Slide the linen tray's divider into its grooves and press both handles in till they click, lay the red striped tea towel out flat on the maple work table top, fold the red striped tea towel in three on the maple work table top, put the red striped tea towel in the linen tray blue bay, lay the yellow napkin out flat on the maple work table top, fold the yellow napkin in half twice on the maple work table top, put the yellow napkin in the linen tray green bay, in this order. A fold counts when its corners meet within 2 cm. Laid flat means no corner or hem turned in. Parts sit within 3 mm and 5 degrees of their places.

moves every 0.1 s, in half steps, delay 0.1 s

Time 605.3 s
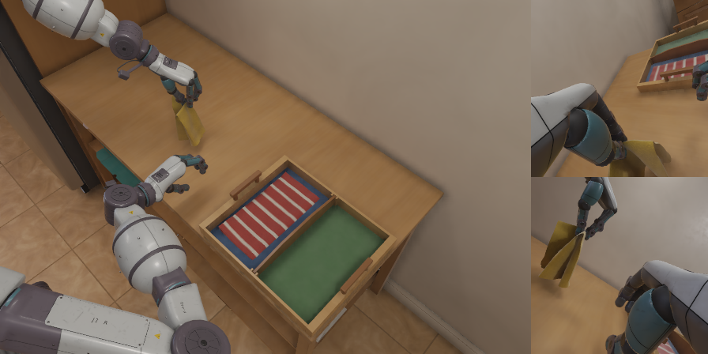C554 R445755435539582541557443559050t521523653i530593655m506594654e469716299 L439732490511599501401511504000t518453654i527437655m505438655e316614488

L499500503500502496500
L500502504499504492500
L497504508496508484500
L496504512494510479500
L493504516494510474500e420598564
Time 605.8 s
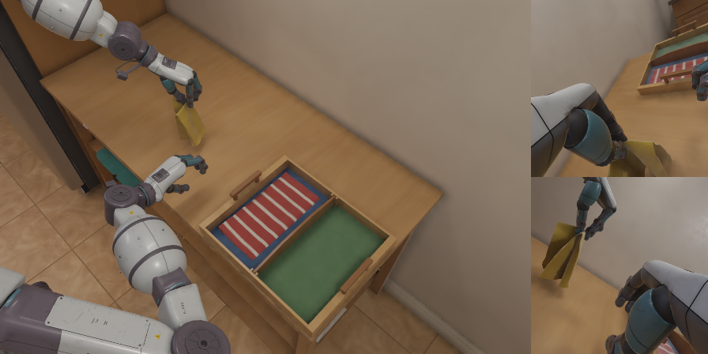C554 R445755435539582541557443559050t521523653i530593655m506594654e469716299 L439732491518598500402518507000t518453654i527437655m505438655e307623496

L493504516494512474500
L494502513495512472500
L493506516493512473500e409656552
L493504516493512473500
L493506516494512474500e431656526
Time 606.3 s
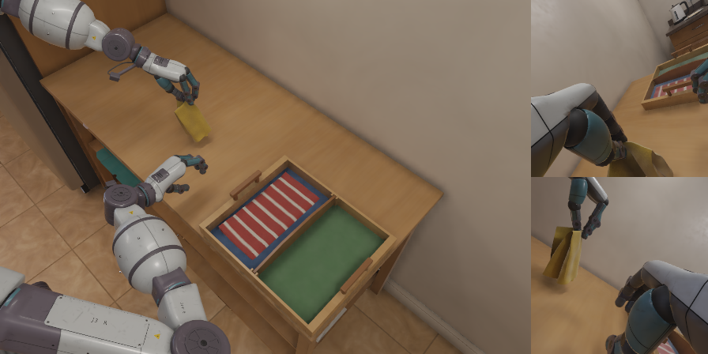C554 R445755435539582541557443559050t521523653i530593655m506594654e469716299 L439732494536593494408537515000t518453654i527437655m505438655e291647507

L493506516494510474500
L495506515494508474500e450638505
L496504517496502474500
L497506514497494475500
L496506512496484478500
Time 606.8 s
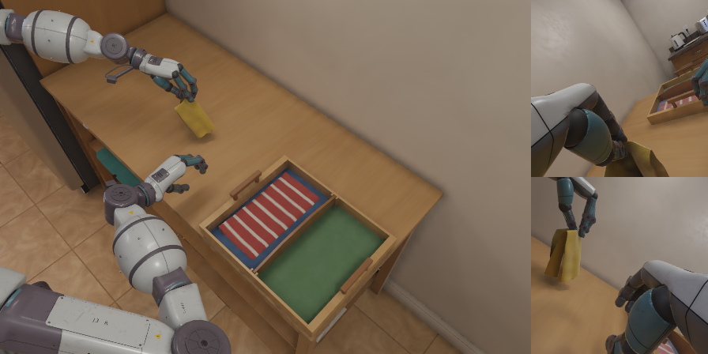C554 R445755435539582541557443559050t521523653i530593655m506594654e469716299 L438733498554583487419555520000t518453654i527437655m505438655e278680510

L498506512497478482500
L500506511497476482500
L502504510500476483500
L498508512498476484500
L500504511498478484500e483546490
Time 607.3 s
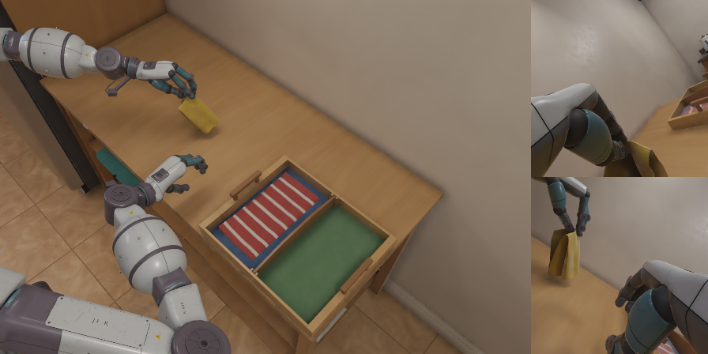C554 R445755435539582541557443559050t521523653i530593655m506594654e469716299 L438734501568574496427568505000t518454654i526437655m505438655e271692508

L499508509499482487500
L500502504501486491500e493532492
L501500502500492496500
hold
hold
